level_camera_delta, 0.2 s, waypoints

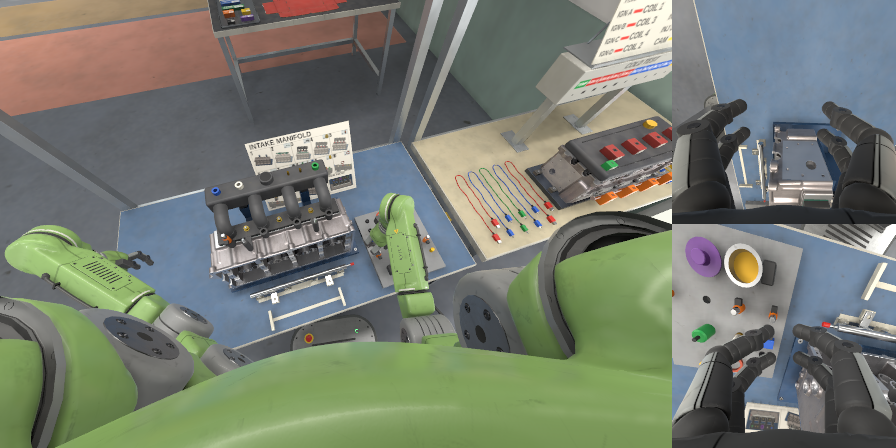R 152 786 314, -2 100 1, -85 -2 -53, 20, tips 18 -18 147, 18 18 147, -18 18 147, -18 -18 146. L -554 684 163, 1 100 0, -32 0 95, 84, tips 18 50 146, 18 -50 147, -18 -50 147, -18 50 147. Base. Camera 921, 0 89 45, 100 0 0

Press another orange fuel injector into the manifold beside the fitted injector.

R528565493499499498499t500500500i500499500m500500500r500501500 L499500500500500500501t500500500i500500500m500500500r500500500 B500500500
